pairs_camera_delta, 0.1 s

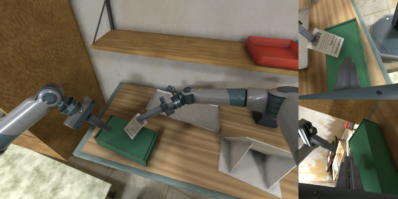R -36 92 661, -90 43 3, 27 50 82, 0. L -189 135 604, 57 58 58, -40 81 -42, 0. Base. Head 0 46. Camera 1539, 0 -69 -72

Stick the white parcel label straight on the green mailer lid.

R: position x=-28 y=+14 z=-8 rotation rx=-0.6 ry=-7.3 rz=-6.9 grip=-1 | L: position x=+0 y=+0 z=+0 | base forward=+0 left=+0 turn_left=+0.0
